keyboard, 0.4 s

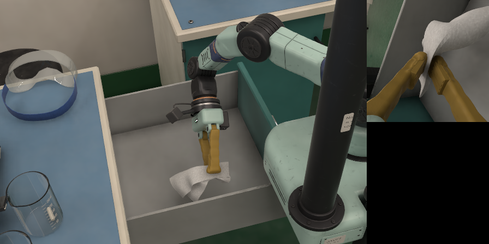R 4 779 633, 5 54 -84, -32 81 50, 5. Camera 889, -5 71 70, 100 7 0

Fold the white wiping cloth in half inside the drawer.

> a13 r7 s5 k1 q1 j10 z2
